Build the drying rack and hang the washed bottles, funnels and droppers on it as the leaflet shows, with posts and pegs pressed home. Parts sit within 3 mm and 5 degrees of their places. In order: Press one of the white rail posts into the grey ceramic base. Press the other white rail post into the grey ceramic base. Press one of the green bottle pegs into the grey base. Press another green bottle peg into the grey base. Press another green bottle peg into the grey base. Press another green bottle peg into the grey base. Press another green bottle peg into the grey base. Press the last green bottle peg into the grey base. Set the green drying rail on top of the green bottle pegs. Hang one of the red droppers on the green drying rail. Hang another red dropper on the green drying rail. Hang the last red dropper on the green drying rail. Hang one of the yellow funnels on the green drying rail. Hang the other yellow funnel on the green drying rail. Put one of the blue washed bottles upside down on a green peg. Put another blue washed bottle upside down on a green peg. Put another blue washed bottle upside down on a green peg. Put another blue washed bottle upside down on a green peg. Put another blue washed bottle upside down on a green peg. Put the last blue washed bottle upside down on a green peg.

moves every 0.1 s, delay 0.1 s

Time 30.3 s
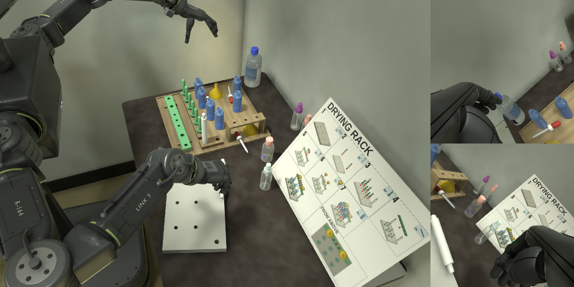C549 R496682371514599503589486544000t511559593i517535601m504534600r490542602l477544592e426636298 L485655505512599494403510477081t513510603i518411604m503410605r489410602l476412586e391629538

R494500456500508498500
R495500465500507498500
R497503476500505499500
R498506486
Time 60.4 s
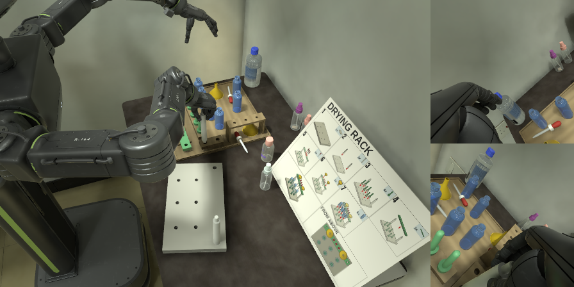C549 R487685440499600500587501548011t513525604i520549606m505548605r492536547l482535542e463625354 L485655506512599494403510477081t513510603i518411604m503410605r489410602l476412586e391629538

R504494484501500500500
R507492477
R510492469e493496471
R512493463e490497467
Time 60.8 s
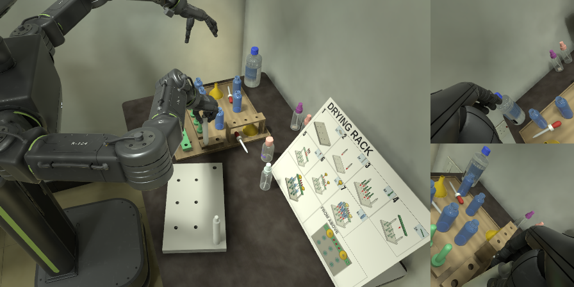C549 R489683435499600501588500548011t513525604i520549606m505548605r492536547l482535542e463625350 L485655506512599494403510477081t513510603i518411604m503410605r489410602l476412586e391629538

R512497459501500500500e488499463
R512500457
R511502461
R509503466
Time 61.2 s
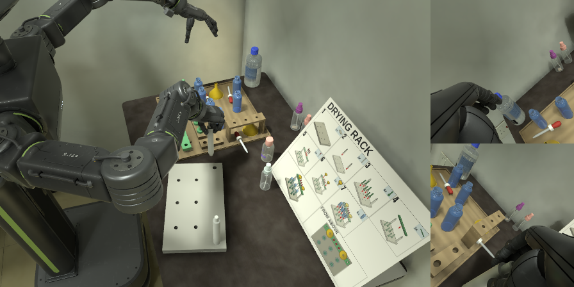C549 R493682422499600502587500548011t513525604i520549606m505548605r492536547l482535542e459624338 L485655506512599494403510477081t513510603i518411604m503410605r489410602l476412586e391630538

R506503476
R503504484
R501505492
R500506496
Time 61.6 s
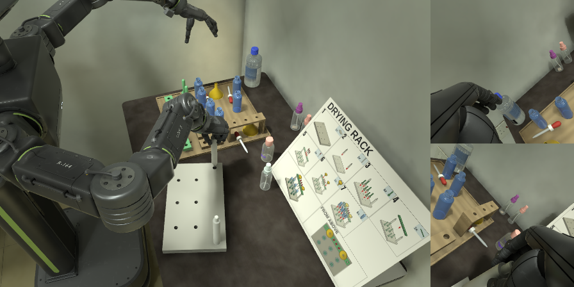C549 R495684414499600502587500549011t513525604i520549606m505548605r492536547l482535542e456626330 L485655505512599494403510477081t513510603i518411604m503410605r489410602l476412586e391630538

R499505499
hold
R499501500
hold
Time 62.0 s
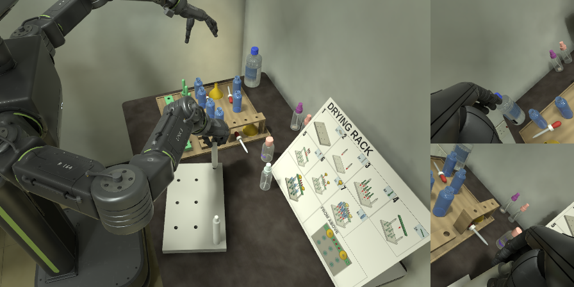C549 R496685414499600501587500548011t513525604i520549606m505548605r492536547l482535542e456627329 L485655505512599494403510477081t513510603i518411604m503410605r489410602l476412586e391630538

hold
R499500500501500501500
R499501500
R499502499
R499502499501500500500
R499502499
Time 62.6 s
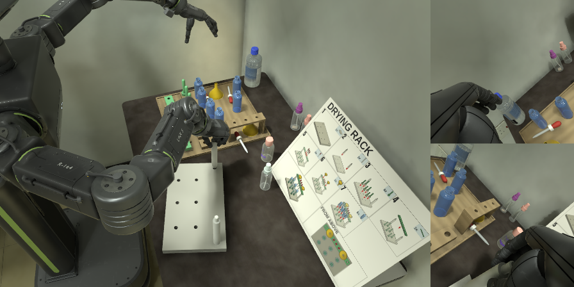C549 R496686414498600502587500548011t513525604i520549606m505548605r492536547l482535542e456628329 L485655505512599494403510477081t513510603i518411604m503410605r489410602l476412586e391630538

R499502500
R499503500
R499503500
R499504500
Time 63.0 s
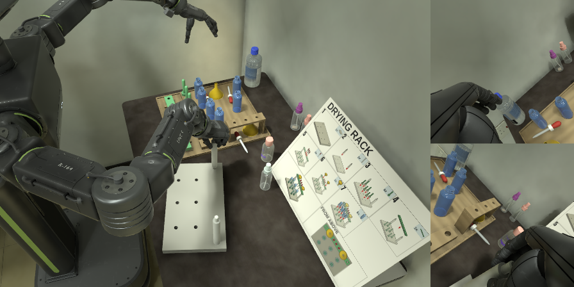C549 R496687414498600503587500548011t513525604i520549606m505548605r492536547l482535542e456628329 L485655505512599494403510477081t513510603i518411604m503410605r489410602l476412586e391630538

R499504500
R499504500
R499504499
R499504499
